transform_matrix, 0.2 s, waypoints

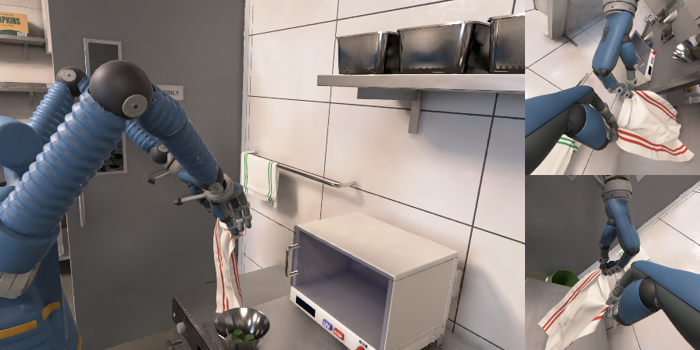R 684 -100 374, 38 0 -92, 52 82 22, 0, tips 28 69 198, 37 91 200, 7 83 201, -22 80 194. L 695 61 375, 38 0 -92, -62 74 -26, 0, tips 28 -74 196, 37 -98 199, 7 -75 197, -22 -83 193. Camera 90 -1157 859, 54 81 -23, 84 -54 4
right matrix: -0.761 0.523 0.385 0.684 0.567 0.824 0.000 -0.100 -0.317 0.218 -0.923 0.374; gripper: 0.000; thumb: 0.028 0.069 0.198; index: 0.037 0.091 0.200; middle: 0.007 0.083 0.201; ring: -0.022 0.080 0.194
left matrix: -0.686 -0.618 0.383 0.695 -0.670 0.742 -0.004 0.061 -0.282 -0.259 -0.924 0.375; gripper: 0.000; thumb: 0.028 -0.074 0.196; index: 0.037 -0.098 0.199; middle: 0.007 -0.075 0.197; ring: -0.022 -0.083 0.193

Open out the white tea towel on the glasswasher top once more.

right matrix: -0.746 0.514 0.424 0.651 0.565 0.825 -0.004 -0.101 -0.352 0.236 -0.906 0.409; thumb: 0.030 0.098 0.185; index: 0.036 0.074 0.194; middle: 0.008 0.072 0.195; ring: -0.022 0.081 0.193
left matrix: -0.673 -0.606 0.425 0.661 -0.667 0.745 0.006 0.063 -0.320 -0.279 -0.905 0.409; thumb: 0.030 -0.098 0.186; index: 0.036 -0.082 0.194; middle: 0.008 -0.071 0.195; ring: -0.022 -0.084 0.193
